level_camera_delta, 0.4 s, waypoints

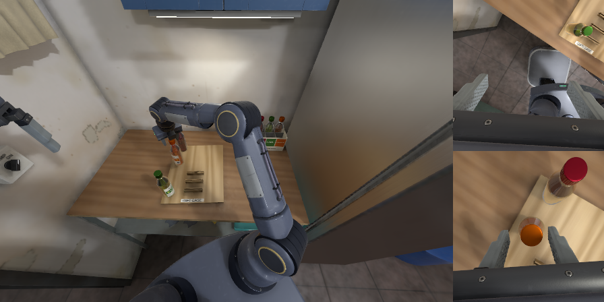R -270 512 529, -20 94 27, 81 0 59, 53. L -425 233 198, 0 100 0, 91 0 42, 110. Base. Head -25 48. Camera 707, 0 74 67, 100 0 0

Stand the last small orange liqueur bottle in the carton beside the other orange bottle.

R499518503500500500500 L500500500500500500500 B500500500
